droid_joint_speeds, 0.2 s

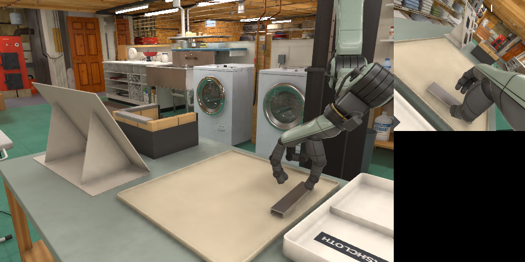R joints -9 24 73 -38 -107 100, 617 -48 65, 0 -2 -100, -17 -98 2, 43, tips 19 25 148, 30 87 150, 8 87 150, -13 48 79. Torso joints 785. Base. Camera 1277 37 370, -85 -45 -28, -46 89 -2

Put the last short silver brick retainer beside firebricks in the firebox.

[0.04, 0.04, -0.27, 0.14, 0.08, 0.35, 0.63, 0.000, 0.000, 0.000, 0.000, 0.000, 0.000, 0.000, 0.000, 0.000, 0.000, 0.000, 0.000, 0.000, 0.000, 0.000, 0.00]
